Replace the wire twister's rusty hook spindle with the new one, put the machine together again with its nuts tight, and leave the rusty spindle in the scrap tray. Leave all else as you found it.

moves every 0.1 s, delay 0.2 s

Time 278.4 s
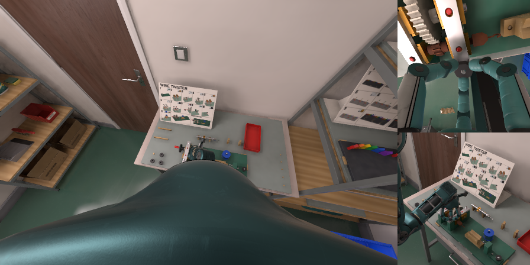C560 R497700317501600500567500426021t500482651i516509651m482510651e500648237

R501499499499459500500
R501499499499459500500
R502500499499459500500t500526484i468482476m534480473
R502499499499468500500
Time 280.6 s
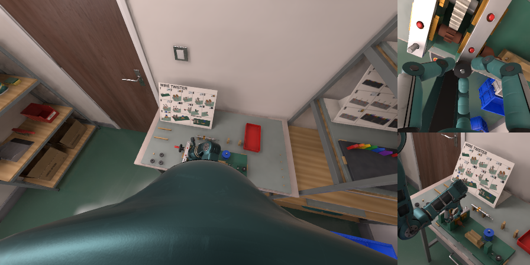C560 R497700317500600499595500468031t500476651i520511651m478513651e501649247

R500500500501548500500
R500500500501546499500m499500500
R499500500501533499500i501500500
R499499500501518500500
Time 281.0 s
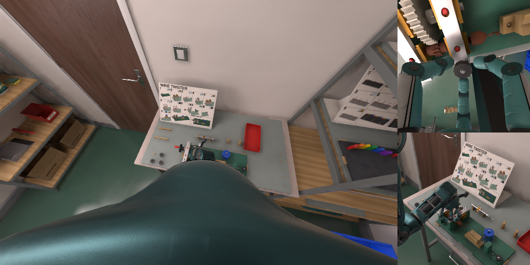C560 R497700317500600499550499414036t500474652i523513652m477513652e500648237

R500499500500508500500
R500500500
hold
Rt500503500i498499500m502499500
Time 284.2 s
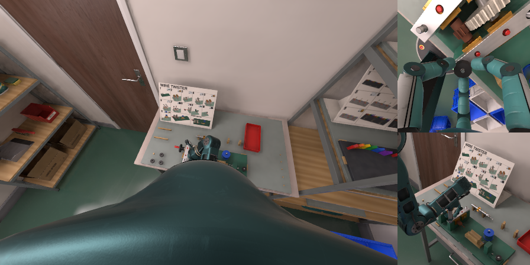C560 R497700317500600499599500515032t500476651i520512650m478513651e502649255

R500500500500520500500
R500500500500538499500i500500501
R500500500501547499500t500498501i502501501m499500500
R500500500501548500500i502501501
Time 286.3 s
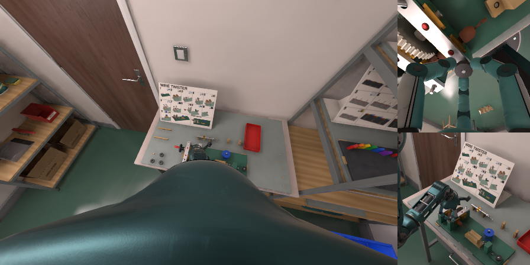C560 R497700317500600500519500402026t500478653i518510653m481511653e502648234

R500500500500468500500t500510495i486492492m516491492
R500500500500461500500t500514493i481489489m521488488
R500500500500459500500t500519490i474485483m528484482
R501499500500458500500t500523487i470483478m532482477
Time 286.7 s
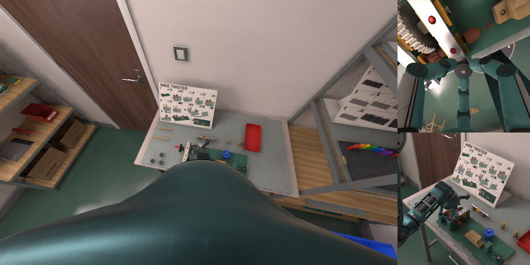C560 R497700317500600499542499409023t500480651i516509652m482510652e501648235

R501499500500458500500t500525486i468481475m535480473
R501499499500459500500
R501499499500459500500
R501499499499459500500t500524486i469482476m534480474
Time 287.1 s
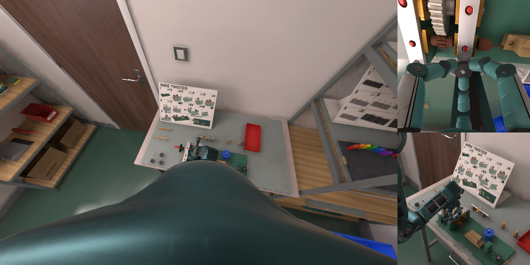C560 R497700317501600500587499450021t500481651i515509651m482510652e500649243

R501499499499462500500
R502499499499476500500
hold
hold
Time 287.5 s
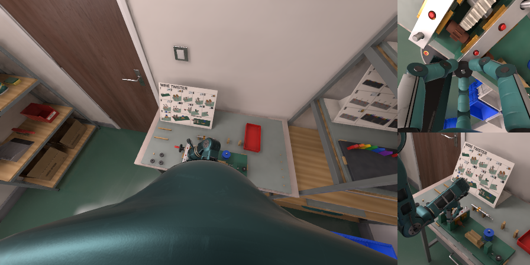C560 R496700317500600500600500508021t500481651i515509651m482510652e502649253

Rt500518491i476486484m527484483
Rt500506498i491495496m510494496
Rt500499500i501500500m499500500
Rt500499500
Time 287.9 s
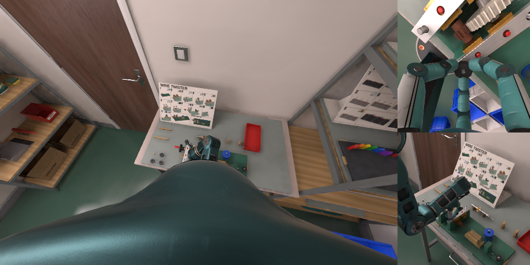C560 R496700317500600500599500516022t500480651i516509652m482510652e503649255

Rt500499499i501501499m499501499
R501500500t500499499i501501499m498501499
Rt500497499i502501499m497502499
Ri502501500m497502500
R500500500500503500500
R500500500500520500500t500499501i503502501
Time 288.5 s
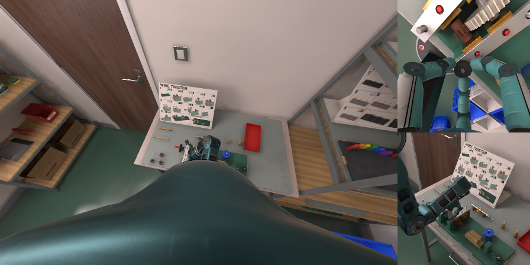C560 R496700317500600500599500515029t500476651i518511651m479512652e502649255

R500500500500538500500i503502501
R500500500500547500500i503502501m499501501
R501500499501549499500t500499501
R501500499501548499500
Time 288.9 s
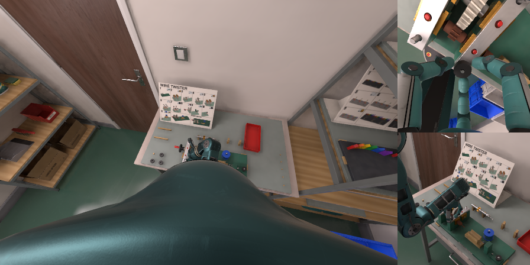C560 R496700317500600499599500486034t500474651i521512652m478513652e502649250

R500500500501548500500
R500500500501548500500
R499500500501545499500
R499500500501533499500
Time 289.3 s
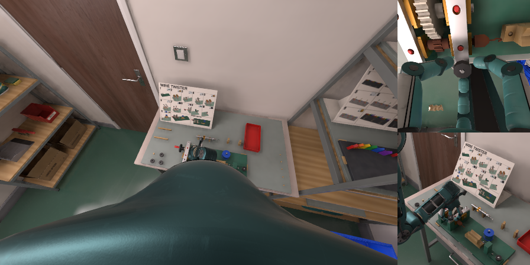C560 R497700317500600499565499424037t500473652i523513652m476514653e500649239

R499500501501519500500
R500500500500508500500
hold
R500500500500500500500
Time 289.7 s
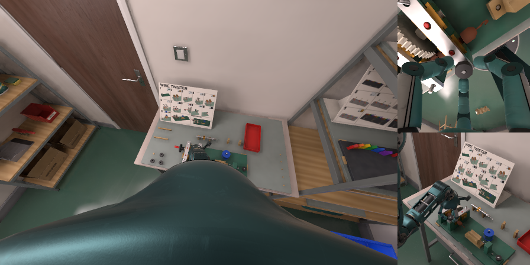C560 R497700317500600500521500402037t500473652i523513652m476514653e502648234

Rt500503500i498499500m503498500
Rt500505500i496498500m505497500
Rt500505500i496497500m505497500
Rt500505500i496497500m505497500
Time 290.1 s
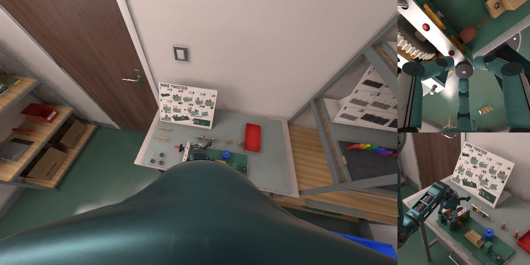C560 R497700317500600500519500402034t500475652i522513653m478513653e502648234

Rt500503499i496498498m505497498
Rt500512494i485491491m517490490
R500500500500497500500t500517491i479488487m524486485
R501500500500483500500t500515492i481489489m522488487
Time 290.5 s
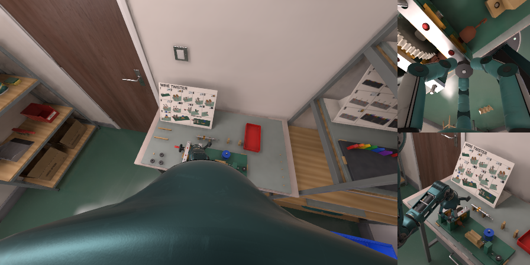C560 R497700317500600500519500402025t500480652i518510652m481511653e502648234

R501499500500468500500t500517491i479488487m524486485
R500499499500461500500t500519490i476486485m527484482
R500499499500459500500t500522487i473484481m531482477
R501499499500458500500t500525485i470483478m534480474
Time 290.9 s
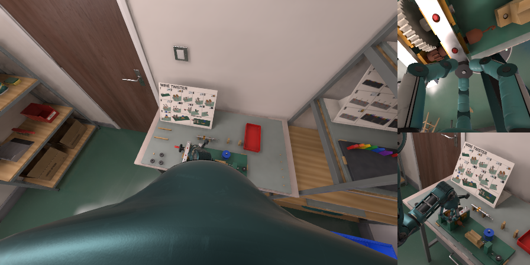C560 R497700317500600500548500412022t500481651i516509651m482510652e501648235

R501499499500458500500t500526484i469482476m535480472
R501499499499458500500i468482475m536479471
R501499499499459500500t500526484
R502499499499459501500
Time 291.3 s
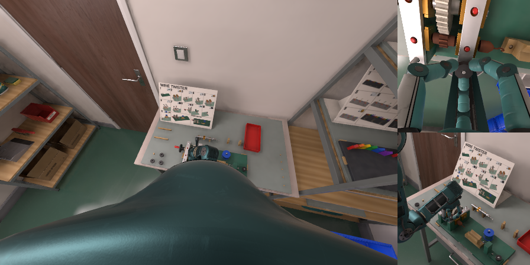C560 R497700317501600500590500457021t500482651i516509651m482510652e501649243

R502499499499461501500t500520489i475486483m529483480
R502499499500476500500t500507497i491495496m511494495
Rt500499500i501500500m500500501
R502499499499499500500t500499500m499501500
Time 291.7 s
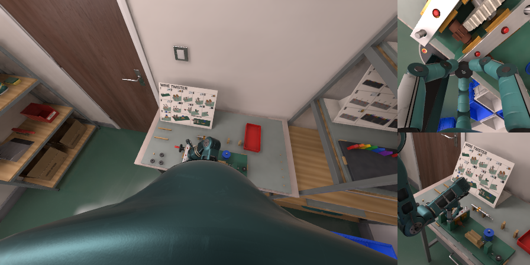C560 R496700317500600500599500512021t500482651i516509651m482510652e503649253

Rt500499500i501501500m499501500
R502500500t500499499i501501499m498501499
Rt500498499i502501499m497501499
hold
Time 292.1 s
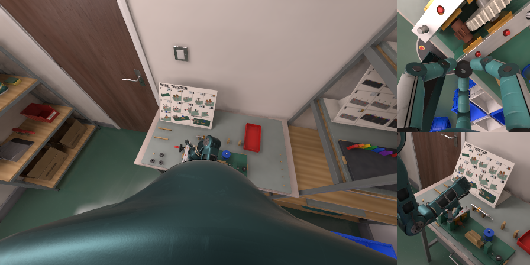C560 R496700317500600500599500515027t500478652i518510651m480511652e502649255

hold
hold
R500500500500503500500
R500500500500520499500
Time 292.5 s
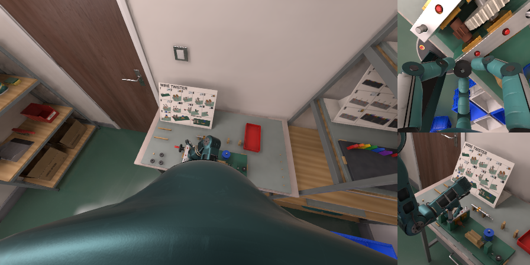C560 R497700317500600500599500515031t500476651i520511650m478513652e502649255

R500500500500538499500
R500500499501546500500
R500500499501548500500t500499501i502501501m499500501
R500500499501549500500t500498502i503502502
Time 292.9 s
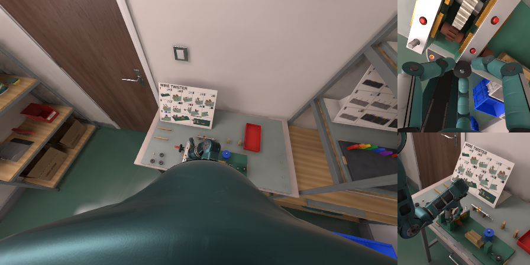C560 R497700317500600499597499477031t500476651i520511650m478513652e501649250

R500500500501548500500t500498501
R500500500500548499500
R499500500500545499500t500499500
R499499500501533500500
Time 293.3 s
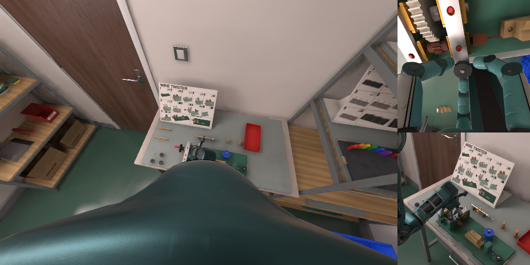C560 R497700317500600499558499418035t500474652i522513652m477513653e500649239

R500499500501519500500
R500500500501508500500i501501500
hold
Rt500499500
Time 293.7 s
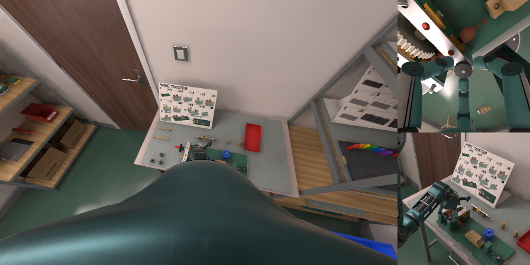C560 R497699317500600500519500402036t500474652i523513652m477513653e502648234

Rt500502500i498499500m503499500
Rt500504500i496498500m504497500
hold
Rt500504500i496498500m505497500
Rt500504500i496498500m501500500
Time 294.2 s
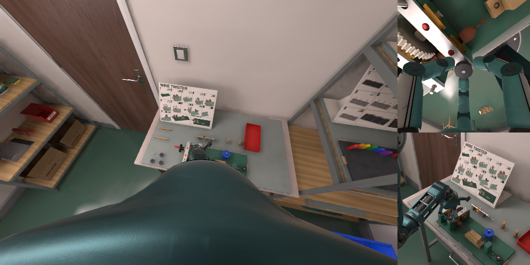C560 R497700317500600500519500402031t500476652i521512652m479512653e502648234

Rt500503499i495497498m506497497
Rt500513493i483490490m519489489
Rt500519490i477487485m526485483
R500499500500497500500t500520489i476486483m528484481
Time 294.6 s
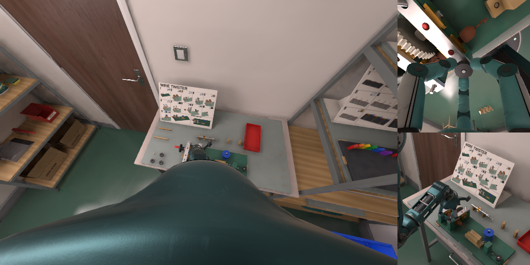C560 R497700317500600500519500402025t500479652i517510652m481511652e502648234

R500499500500483500500t500521489i474485483m530483480
R500499500500468500500t500522488i474485482m531482479
R500499499500461500500i473485481m531482478
R500499499500459500500t500523486i472484479m533481476
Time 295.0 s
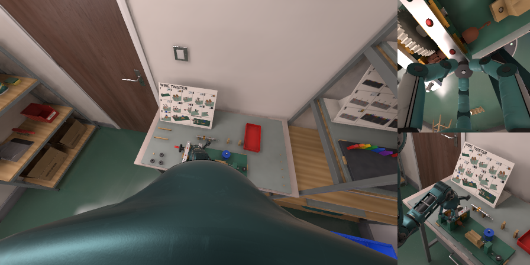C560 R497700317500600500535500406022t500481651i516509650m482510652e501648234

R500499499500458500500t500526484i469482476m536479472
R500499499499458500500t500529481i466480471m539478467
R501499499499459500500t500530480i464479468m540477464
R501499500500459500500
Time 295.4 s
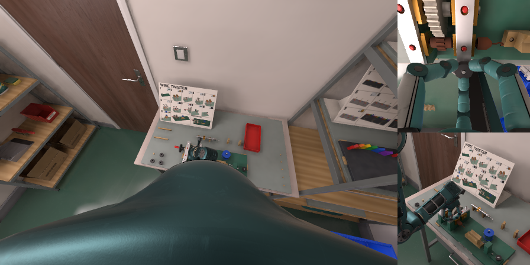C560 R496700317500600500583500444021t500482650i516509650m482510651e500649240

R501499500500459500500t500530480m541476464
R502499500499462500500
R502499500499477500500
R502499500500492500500
